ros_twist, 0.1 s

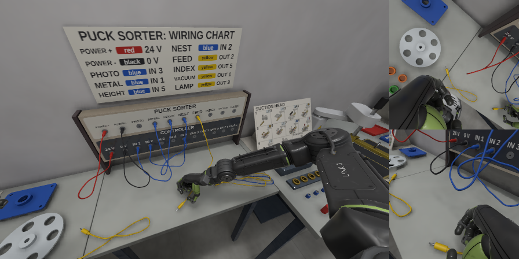R 402 -71 40, -28 45 -85, 85 52 0, 13, tips 17 27 106, 17 67 107, 6 43 74, -10 40 66, -22 39 59. L 349 299 327, -4 -87 -49, -37 -44 82, 14, tips 17 -26 106, 17 -68 108, 7 -44 74, -10 -40 66, -21 -39 59. Base. Head -17 36. Camera 106 -25 607, 77 -24 -59, -29 -96 0

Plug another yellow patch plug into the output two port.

right_twist: {linear: {x: -0.006, y: 0.023, z: -0.050}, angular: {x: 0.00, y: 0.00, z: 0.00}}
right_gripper: {position: 0.014}
right_thumb: {thumb_x: 0.000, thumb_y: 0.000, thumb_z: 0.000}
right_index: {index_x: 0.000, index_y: 0.000, index_z: 0.000}
right_middle: {middle_x: 0.000, middle_y: 0.000, middle_z: 0.000}
right_ring: {ring_x: 0.000, ring_y: 0.000, ring_z: 0.000}
right_little: {little_x: 0.000, little_y: 0.000, little_z: 0.000}
left_twist: {linear: {x: 0.000, y: 0.000, z: 0.000}, angular: {x: 0.00, y: 0.00, z: 0.00}}
left_gripper: {position: 0.014}
left_thumb: {thumb_x: 0.000, thumb_y: 0.000, thumb_z: 0.000}
left_index: {index_x: 0.000, index_y: 0.000, index_z: 0.000}
left_middle: {middle_x: 0.000, middle_y: 0.000, middle_z: 0.000}
left_ring: {ring_x: 0.000, ring_y: 0.000, ring_z: 0.000}
left_little: {little_x: 0.000, little_y: 0.000, little_z: 0.000}
cmd_vel: {linear: {x: 0.000, y: 0.000}, angular: {z: 0.00}}
head: {pan: 0.00, tilt: 0.00}
